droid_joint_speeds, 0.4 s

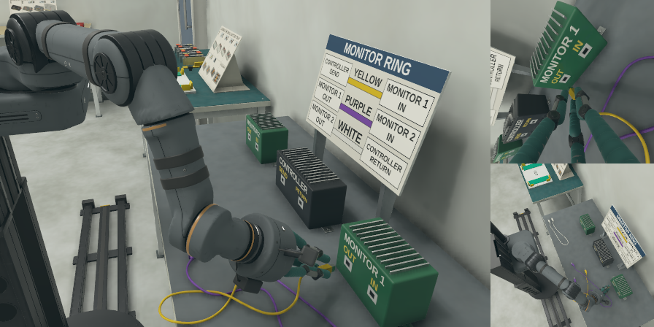R joints 65 -5 83 76 73 59 32, 562 -432 59, 78 20 -60, 3 -96 -29, 17. Torso joints 880. Base. Camera 267 -932 560, 25 86 -45, 96 -28 0

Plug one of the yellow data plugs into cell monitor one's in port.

[-0.09, 0.13, -0.27, 0.83, 1.07, 0.08, -1.84, 1.00, 0.000, 0.000, 0.000, 0.000]
